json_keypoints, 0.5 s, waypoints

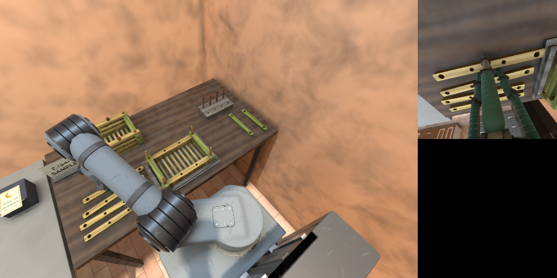R 547 264 21, 0 0 -100, 51 -86 0, 47. Base. Camera -1 125 861, 48 -35 -80, -59 -80 0
{"arm": {"points": [547.5, 264.2, 141.0, 529.9, 293.1, 21.1, 564.0, 235.4, 20.9]}, "base": [0.0, 0.0, 0.000]}

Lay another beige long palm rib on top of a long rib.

{"arm": {"points": [547.2, 263.7, 136.4, 530.2, 293.0, 16.5, 564.1, 235.2, 16.3]}, "base": [0.0, 0.5, 0.000]}
